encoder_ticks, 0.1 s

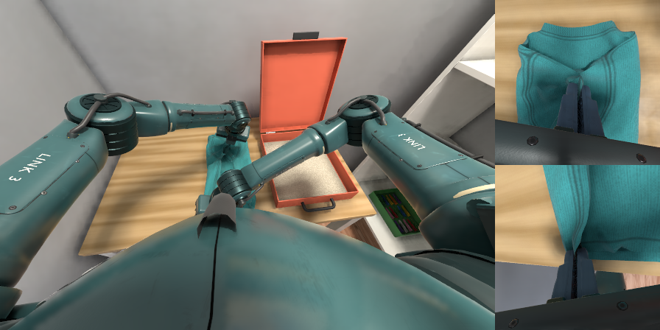R joints 78 13 -113 114 -122 48 112, 283 86 32, 0 44 -90, 0 -90 -44, 3. L joints 84 -2 -112 60 67 -68 -120, 595 -1 54, 42 17 -89, -17 -95 -27, 3. Torso joints 414. Base. Camera 103 -10 534, 60 -8 -80, -13 -99 0
2931,2197,767,3346,657,2597,3320,3,3003,2025,772,2726,2805,1277,678,3,414,0,0,2048

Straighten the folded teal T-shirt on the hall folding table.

2930,2200,767,3346,656,2596,3319,0,3000,2022,769,2721,2801,1281,674,0,415,0,0,2048
